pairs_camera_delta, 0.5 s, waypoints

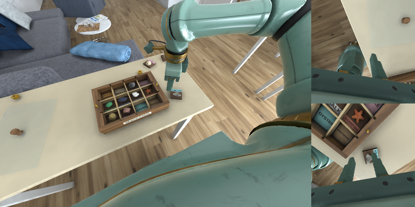R 58 -82 424, -1 50 87, 14 -86 49, 40. L -466 174 190, 1 50 87, 16 -86 49, 36. Base. Camera 1229, 0 -50 -86

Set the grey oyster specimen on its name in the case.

R: position x=+44 y=+12 z=+34 rotation rx=-0.1 ry=+4.9 rz=+7.3 | L: position x=+0 y=+0 z=+0 rotation rx=-0.1 ry=-0.1 rz=+0.0 | base forward=+0 left=+0 turn_left=+0.0
